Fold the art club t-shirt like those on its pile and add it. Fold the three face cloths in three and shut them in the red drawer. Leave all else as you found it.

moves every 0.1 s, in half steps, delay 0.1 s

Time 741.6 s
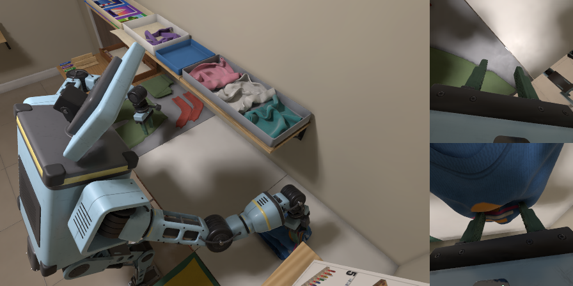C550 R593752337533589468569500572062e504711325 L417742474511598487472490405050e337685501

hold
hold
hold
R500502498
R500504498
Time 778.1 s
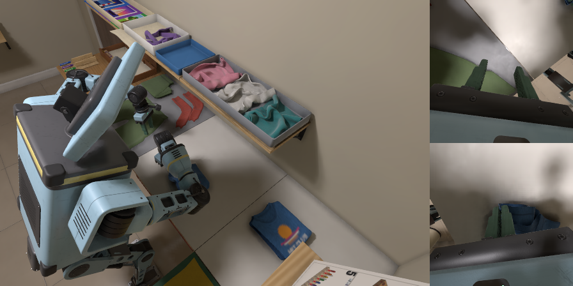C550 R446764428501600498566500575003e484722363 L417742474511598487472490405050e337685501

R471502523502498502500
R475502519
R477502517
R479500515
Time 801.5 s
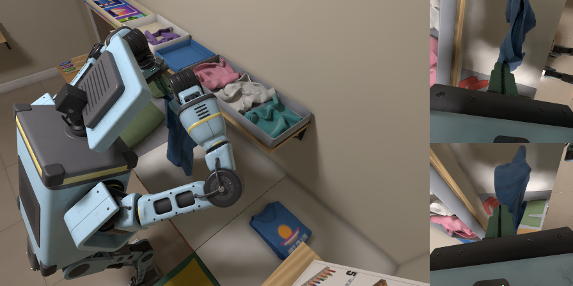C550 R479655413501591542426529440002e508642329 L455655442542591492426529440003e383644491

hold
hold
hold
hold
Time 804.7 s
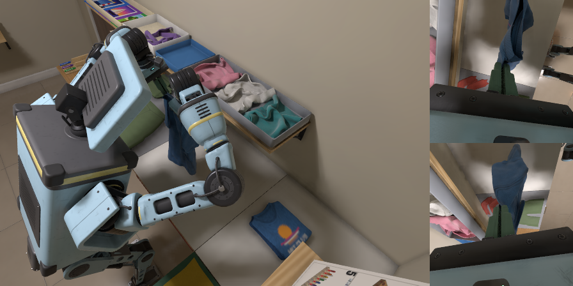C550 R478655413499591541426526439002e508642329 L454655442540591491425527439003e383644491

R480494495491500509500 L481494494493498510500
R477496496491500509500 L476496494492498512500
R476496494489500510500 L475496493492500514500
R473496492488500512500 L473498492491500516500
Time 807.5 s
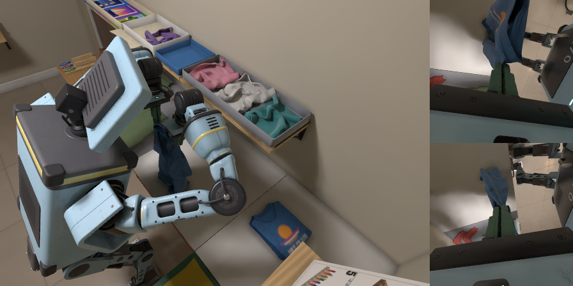C550 R469676394478597505423486437002e511651326 L446676422501597478424486437003e393647486

R529518500501500494500 L528516502505500498500
R524514500500500496500 L522514501503500497500
R520510500502500496500 L518512499503500497500e507498494
R513506499502500496500 L515510500e504496495
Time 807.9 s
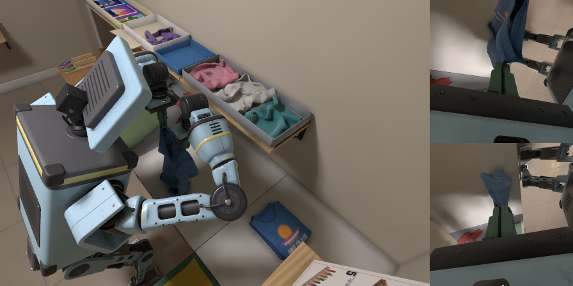C550 R475680393482598506423490437002e512654323 L451680422503598481423490437003e397648484

L508504501503500499500
R502502501
R500500500 L500500500
hold
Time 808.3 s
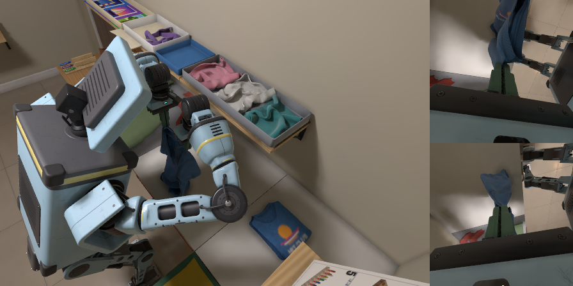C550 R477681393483598507423491437002e512654322 L453681422504598483423492437003e398647483

hold
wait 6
R506504501501500498500 L506502501
R514508502503500497500 L515506500501500498500
R521512503 L523512502502500496500
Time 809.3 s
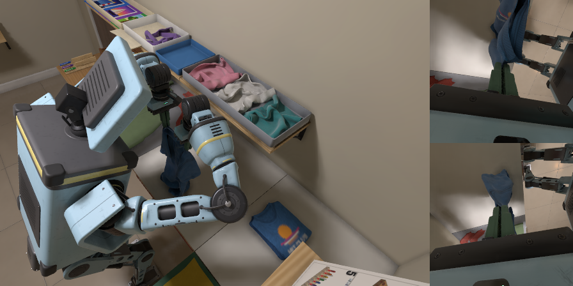C550 R478681394484598507423492437002e512654322 L454681422504598483423492437003e398648483

R525514503505500498500 L527514503502500495500
R529516504506500496500 L530516502501500494500
R531518505507500494500 L532518501501500492500
R533522504507500494500 L536522503504500491500
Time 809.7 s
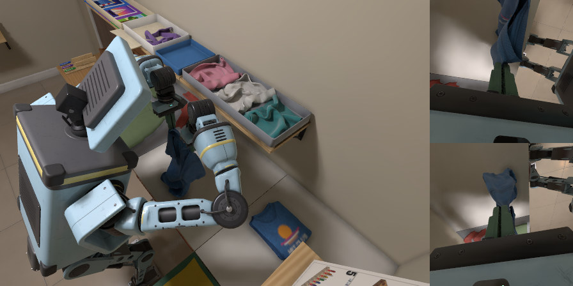C550 R483685394486598511423496437002e512657320 L460684423508598484422496437003e400649482

R538526504507500494500 L538526504504500491500
R537530506509500495500 L538528504502500490500
R536534508509500495500 L534532507502500490500
R531536510510500493500 L531534510504500491500
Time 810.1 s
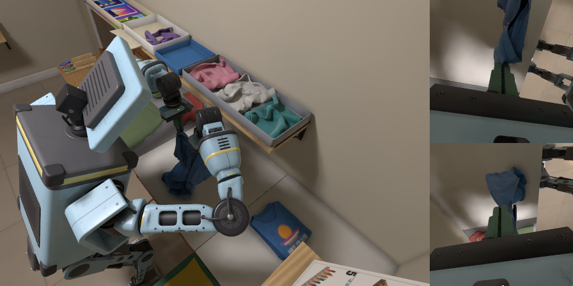C550 R491691396489598517423503437002e513661316 L468690424514598486422502437003e403652481

R527536512510500493500 L528538511504500491500
R524538511509500495500e500516485 L524540511502500490500e498514504
R522542510508498497500e499518487 L521544512501500492500
R519546511506500496500e500520485 L519546511501500492500
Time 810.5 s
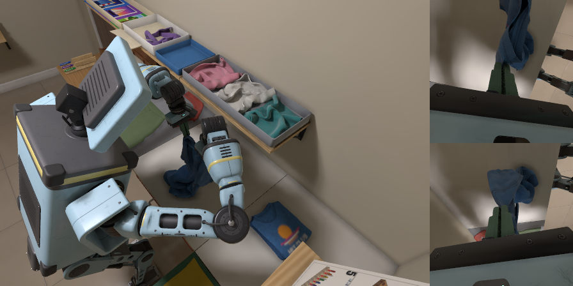C550 R497699398493597523423509437002e513666312 L474699426520597488423509437003e404656481

R517546510506500496500 L516546509501500492500
R515546511508500497500 L512548512501500492500
R513548510508500497500 L512552512501500492500
R515548511508500497500 L514550513501500492500
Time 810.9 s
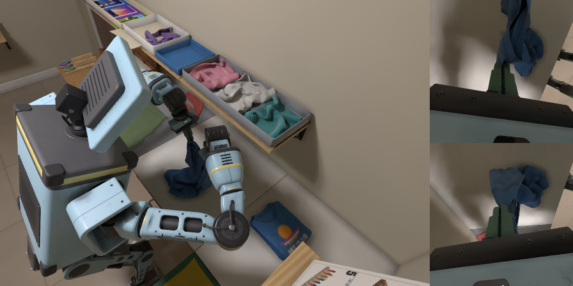C550 R500709400495596528424514437002e513670310 L477709428526596489423514438003e404662483

R514546513506500496500 L514546513503500493500
R512544517506500496500 L510544516503500493500
R506542520506498496500 L507544519501500492500
R502542525508498497500 L502544525501500494500
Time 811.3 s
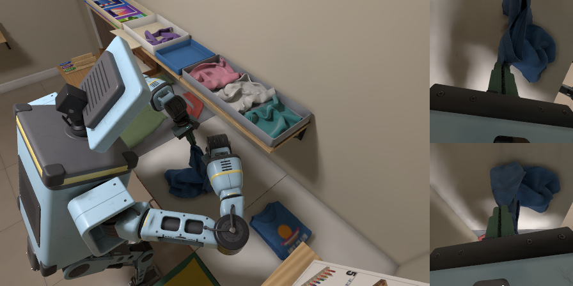C550 R503720404497594533425520437002e513677310 L480721432532594491424520438003e402669485

R498542528508500497500 L498542530501500494500
R498540530506500496500 L496542529501502494500
R497538531506500496500e501514522 L495542531502502495500e477518516
R497540531505500498500e501514522 L499540532503500493500e478514514
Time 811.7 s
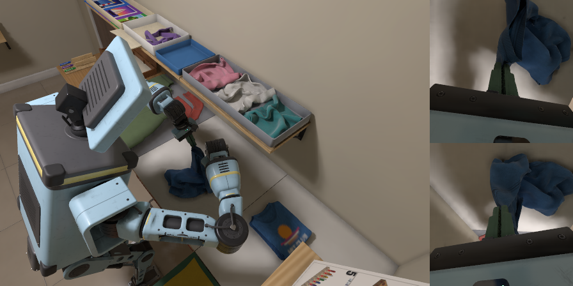C550 R503728410499593537425524438002e513681312 L479729438535593491424523439003e398674488

R499542532505500498500 L500538533501500492500
R502542534506500496500 L501538531501500494500
R505540533506498496500 L503538532502500495500
R507540532506498496500 L506538531502500495500
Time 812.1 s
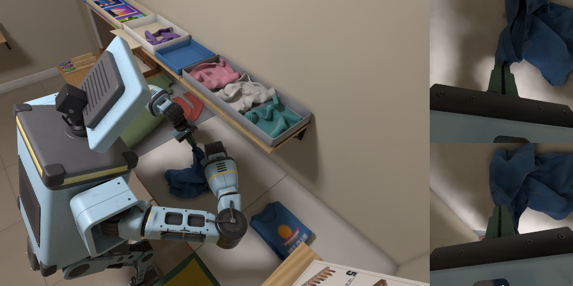C550 R503738418501591541426528439002e513686319 L480738445540591493425528439003e393679491

R507540532505500498500 L507538532502500495500
R509538533505500498500 L508540535502500495500
R509538533506500496500 L510538535502500495500
R511536534506500496500 L512536536501502494500
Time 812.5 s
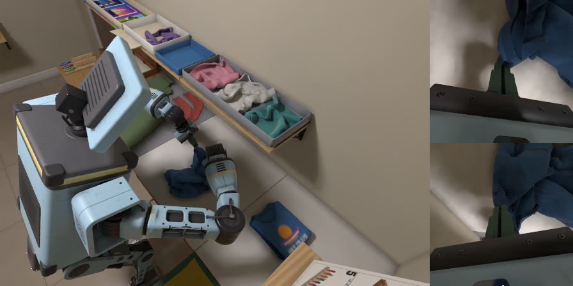C550 R505746424502590544427531439002e512690323 L481746452543590494426531440003e391683492

R514536533505500498500 L515534535501500494500
R516532533505500498500 L517534534502500495500
R516530532504500495500 L520530533502500495500
R518528532 L521528531
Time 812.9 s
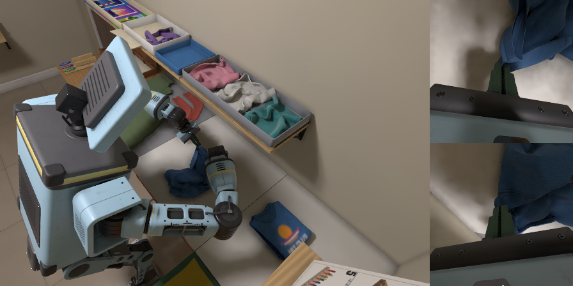C550 R508753431504588547428535440002e511694328 L485753459547588494427535441003e389688492

R523524532e494506532 L524526530e512506492
R525522531e494502532 L524522529
R526518529499500502500 L525520527
R525516527 L523516526500500500500
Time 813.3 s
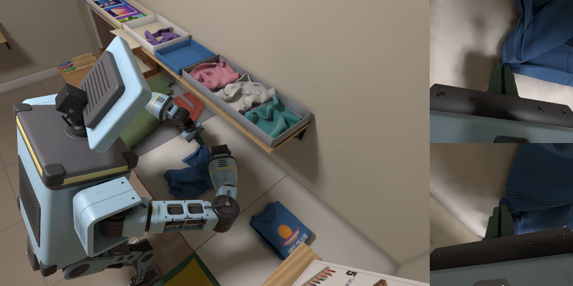C550 R513759439504588547428535441002e509697337 L490759467547588494428535441003e392691489

R522514523 L522514525
R520512520 L519510522500500500500
R518508519 L516508518
R515506516500500500500 L516506514500500500500
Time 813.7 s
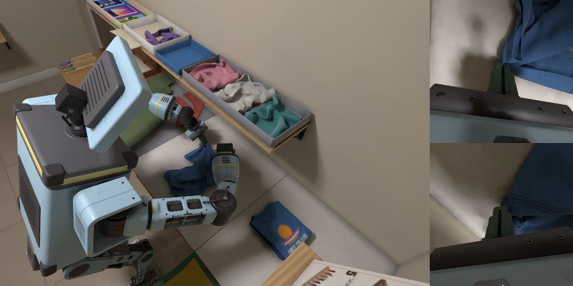C550 R517761443504588547428535440002e507698341 L494762471547588494427534440003e395692487

R512504512 L512506512
R508502506 L507504508
L504502502500500500500
hold
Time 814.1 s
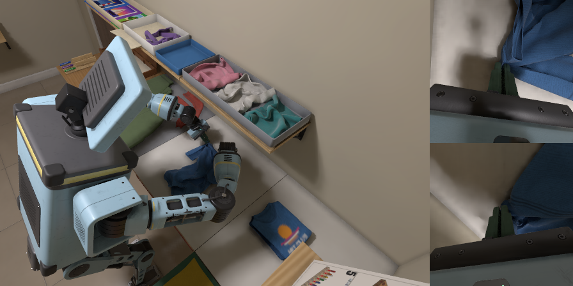C550 R520762445503588547428535440002e506699344 L496763473547588494427534441003e397693485

hold
R507504503 L504502506
R512510508499500502500 L508504510499500502500
R517514512 L514508513
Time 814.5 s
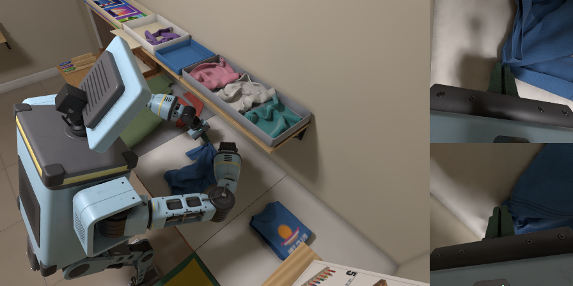C550 R521763446503588547428534440002e506699345 L497763474546588494427534440003e397694485

R519514511499500502500 L519510517499500502500
R518512513497500503500 L519510517499500502500
R518510513497500503514 L518508515498500504515
R514504513499500502508 L515504511499500502507
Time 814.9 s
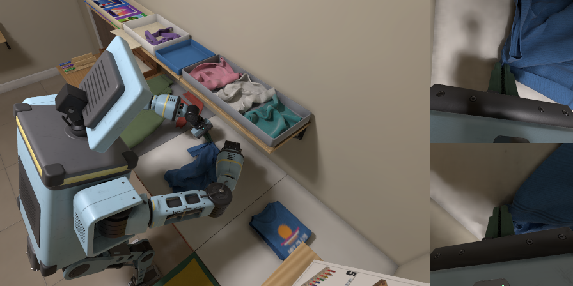C550 R524766448501589545427531439003e504700350 L501765477545589492426532440003e401695482

R511502509500500500512 L511500509500500500515
R508498506 L508498506
R507496503500500500515 L506496505500500500514
R504490502 L502490505
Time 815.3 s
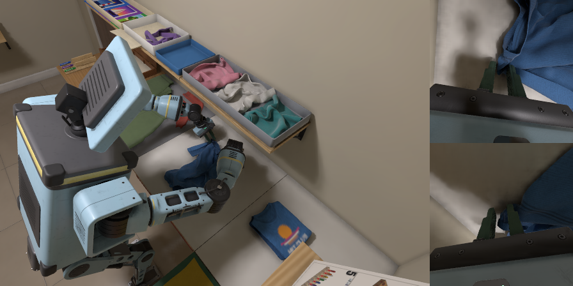C550 R527766450500589545427531439028e502700354 L503765479544589492426531440028e404696478

R501482498 L497482503
R499466493 L489468504
R499456487498500499506 L485456504500498500508e481470527
R501460478496496498500 L483458499499498502500
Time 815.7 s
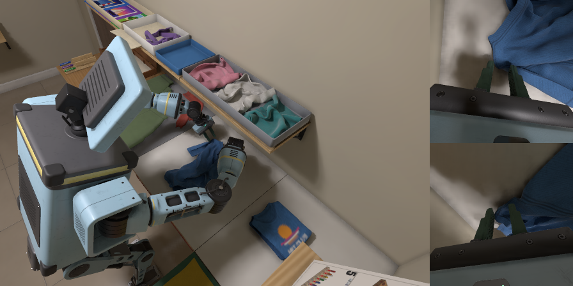C550 R527760449500589545427531439033e503698352 L502760480544589492426531440034e403694480

R500470471494490495500e517474477 L480470491499498506500
R496480461489484491500 L476482480502498510500
R494484451485478489506 L469486471503496512500
R489490442483476488500 L463490461502496514500
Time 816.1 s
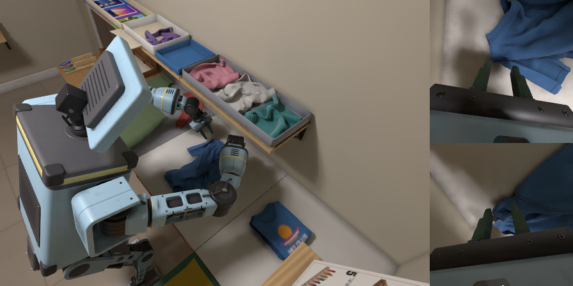C550 R526754442502592539434531431039e507693347 L497754477540592494426528439036e400688485

R487490441483478488500 L458490457502496514500
R483494442483476488500 L458492457503496512500e496478509
R480498443483476490500 L462496458501496512500
R477500448484474493500 L467500461501498513500
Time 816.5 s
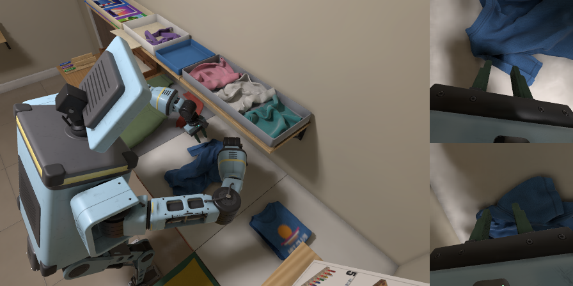C550 R523753429504596528451527417040e510689339 L488752468531595497426522437036e398684487

R475502454486474496500 L471504463501500513500
R473506457486474496500e505488478 L475508462501500513500
R472506459486474496500e504486482 L478510461501500513500
R472506465488478497500 L481512465501500512500
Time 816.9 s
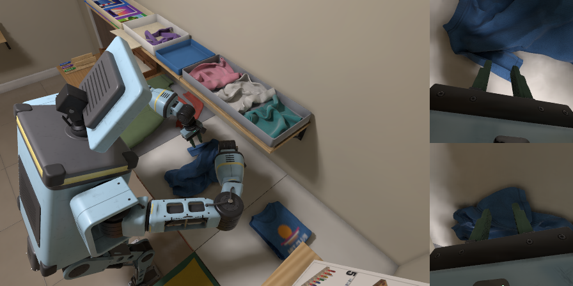C550 R517753419504598519469519407040e512687333 L482753459522598498424515436036e399683487

R476508470490482498500 L486514474500500509500
R480510476492484499500 L489514480501500507500
R486506483494488499500 L492508483500500504500
R493504490 L496504489
